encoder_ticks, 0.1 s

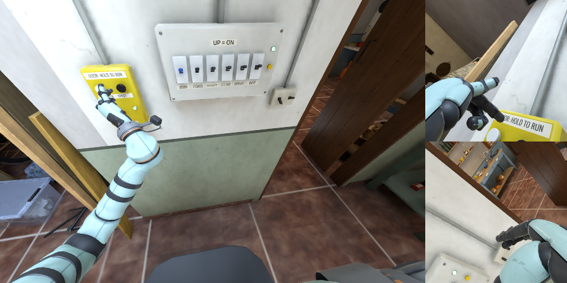R joints -19 87 88 124 -118 100 -75, 291 -400 1501, 81 59 -7, 52 -76 -38, 81, tips 13 -10 103, 18 89 104, 3 90 105. L joints 33 17 -26 114 -51 -84 147, 528 201 1309, 98 5 19, 15 -81 -57, 0, tips 41 -74 76, 12 -54 107, 5 -37 62. Torso joints 364. Camera 87 -15 1500, 71 -12 -69, -16 -99 0
1831,3035,3052,3463,706,3183,1195,81,13,-10,103,18,89,104,3,90,105,2423,2241,1757,3341,1463,1091,3724,0,41,-74,76,12,-54,107,5,-37,62,364

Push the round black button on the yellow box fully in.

1831,3036,3052,3463,706,3183,1195,81,13,-10,103,18,89,104,3,90,105,2426,2215,1753,3295,1404,1059,3766,0,26,-35,66,9,-48,106,5,-36,63,364
